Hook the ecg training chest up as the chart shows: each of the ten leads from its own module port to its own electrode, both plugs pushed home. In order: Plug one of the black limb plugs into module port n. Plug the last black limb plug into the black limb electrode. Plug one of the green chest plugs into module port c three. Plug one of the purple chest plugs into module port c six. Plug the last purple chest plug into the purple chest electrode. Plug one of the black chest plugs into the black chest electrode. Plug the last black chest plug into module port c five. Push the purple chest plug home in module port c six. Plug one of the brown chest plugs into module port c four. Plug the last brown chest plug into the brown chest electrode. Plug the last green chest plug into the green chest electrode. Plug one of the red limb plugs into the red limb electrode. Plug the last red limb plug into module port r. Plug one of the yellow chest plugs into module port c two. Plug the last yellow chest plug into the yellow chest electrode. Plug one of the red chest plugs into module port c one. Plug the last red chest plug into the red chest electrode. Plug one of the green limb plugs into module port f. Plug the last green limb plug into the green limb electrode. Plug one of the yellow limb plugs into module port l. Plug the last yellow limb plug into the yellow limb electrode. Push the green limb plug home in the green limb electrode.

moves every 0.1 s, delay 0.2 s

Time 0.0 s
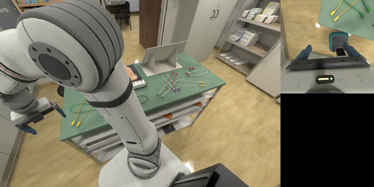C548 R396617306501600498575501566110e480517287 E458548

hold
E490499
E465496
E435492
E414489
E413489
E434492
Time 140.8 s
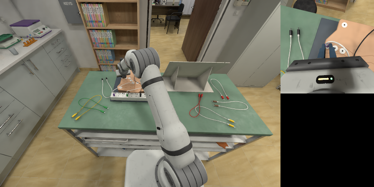C548 R459656441481583552595502531011e504556339 E500548

R498510500
R498512500
R498511500
R498512500
hold
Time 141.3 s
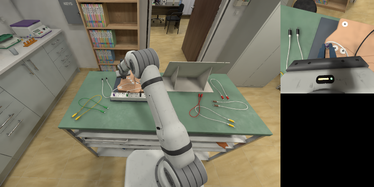C548 R458658442481583553595502531011e504557340 E500548

hold
hold
R498514500
R498515500
R498516501
R498518501
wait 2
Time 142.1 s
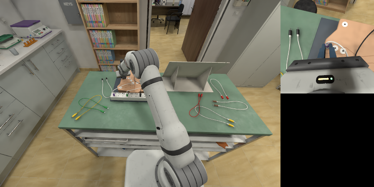C548 R458658442481582554595502531011e503557340 E500548

hold
R498511501
R497505501
R497500501
R498497501
R498496501
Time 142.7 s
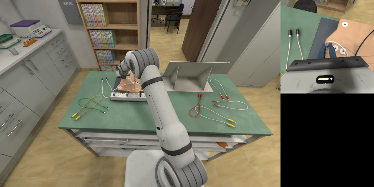C548 R458658442481583553595502531011e504557339 E500548

hold
hold
R498496501501500501515
hold
hold
hold
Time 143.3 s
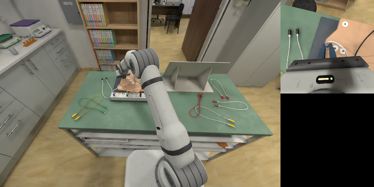C548 R459658441482584551595502531011e504557339 E500548

hold
R500500500
R501496497
R503490493
R504485489
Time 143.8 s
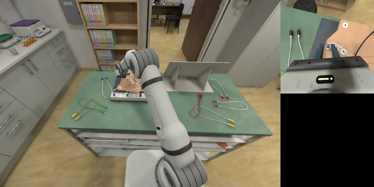C548 R458657442481583552595502531026e504557339 E500548

R505482487
R504484488
R503487491
R502493495
R501498498
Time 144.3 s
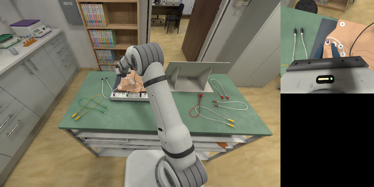C548 R460649436481583552595502531026e506550334 E500548

hold
R500499500
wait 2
R499490496500501500504
R498478491
R496466483
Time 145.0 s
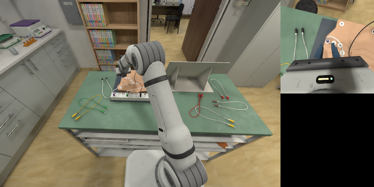C548 R461647435481583552595502531026e507548332 E500548

R494462478500499500500
R488471482502494497500
R484484490503489493500
R483494499504486491500
R486497504505485490500
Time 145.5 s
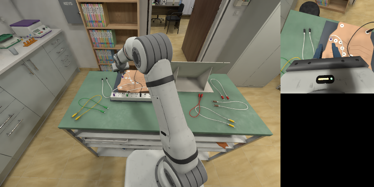C548 R457632427481583553594500534030e508538323 E500548

R489498505506486490500
R489497505506486491500
R489498505506486490500
R490499506506486490500
R490500506505486490500
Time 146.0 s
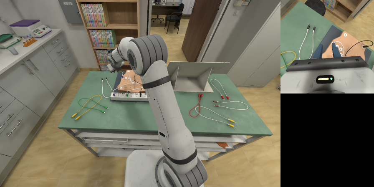C548 R450630427481581555581480556030e505540323 E500548

R491499505505486490500
R492499505506486490500
R491499506506486490500
R491499506506486490500
R491498506506487490500
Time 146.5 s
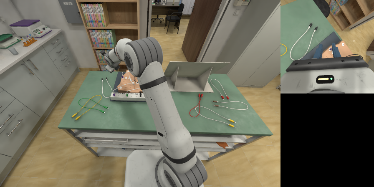C548 R446631430482579559558460571030e502542324 E500548

R491497506506487490500
R492498505506487489500
R492499506506487489500
R492499506506487489500
R492500506506487489500
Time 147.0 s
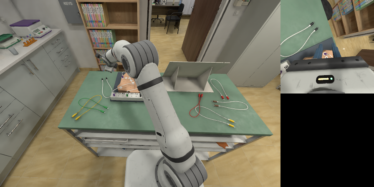C548 R442630433482576562529443577030e500545326 E500548

R492499505506487489500
R493499504506487489500
R493498505506487489500
R493499506506487489500
R493500506506488489500
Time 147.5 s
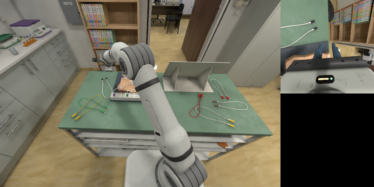C548 R439631436482573566500433574030e497548327 E500548

R493500506507488489500
R492500506507488488500
R493500506506488488500
R493501505506488488500
R493501504506488488500
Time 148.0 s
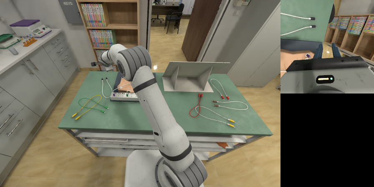C548 R435631440481569570466428561030e495551329 E500548

R492501504506488488500
R492500505506488488500
R493500505506488488500
R493501505507488488500
R492502505507488488500
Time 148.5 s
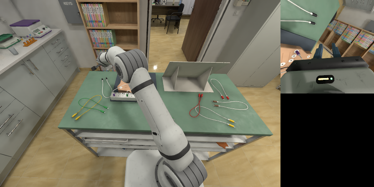C548 R432631443480565573438434542030e492554330 E500548

R492503505506489488500
R493504506506489488500
R494505506506489487500
R494506505506489487500
R494507504506489487500
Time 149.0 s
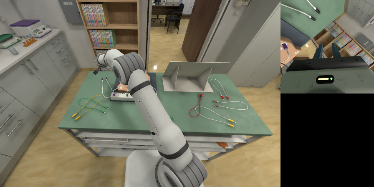C548 R429632446479562575419446522030e490558332 E500548

R494506504507489487500
R494506504507489487500
R494508504506489487500
R495509504506489487500
R495511504506489487500
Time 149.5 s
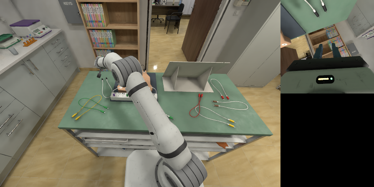C548 R426635450477558578405469496030e488563334 E500548

R496516503506490487500
R496521504505490487500
R497531504504492488500
R498540503504494491500
R499543500
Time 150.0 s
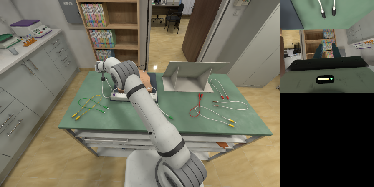C548 R424642453476556579403495474030e485569337 E500548

R501539498500501501500
R501529498499502503500
R500520499499502503500
R500509500
R500503500
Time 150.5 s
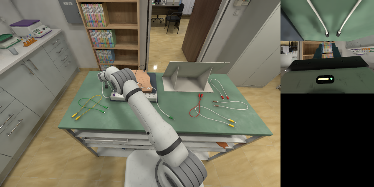C548 R423662453476555580404501471030e482581340 E500548

hold
hold
R500504500500499501500
R500508500
R500510500
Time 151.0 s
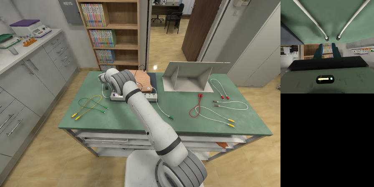C548 R423665453476555580404500472030e482583341 E500548

R499509500500499500500
R499510500
R500509500500499500500
R500506500
hold
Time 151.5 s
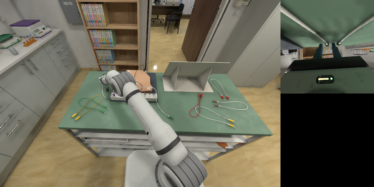C548 R423670453475555580405499470030e481586342 E500548

R500502499499500500500
hold
hold
R500502499500500500469
hold
